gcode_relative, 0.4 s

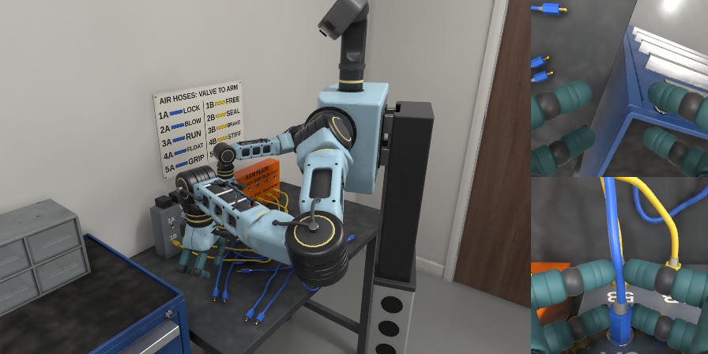R 494 -141 917, 1 -1 -100, 32 95 0, 2, tips 19 -9 108, 19 9 108, -19 13 108, -19 -12 107. L 302 372 1030, 0 0 -100, 0 100 0, 34, tips 19 25 110, 19 -25 109, -19 -25 109, -19 25 110. Base. Camera -79 995 1549, 32 -87 -37, -94 -34 -2

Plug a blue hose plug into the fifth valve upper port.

T1 G91 G1 X-8.0 Y3.9 Z19.1 A0.0 B0.0 C-0.2 S34.1
T1 M100 (thumb) 0.0 -16.4 4.2
T1 M100 (index) 0.0 20.1 6.5
T1 M100 (middle) 0.0 18.1 6.7
T1 M100 (ring) 0.0 -17.8 5.9
T2 G91 G1 X0.5 Y-0.1 Z-0.1 A0.0 B0.0 C0.0 S34.5
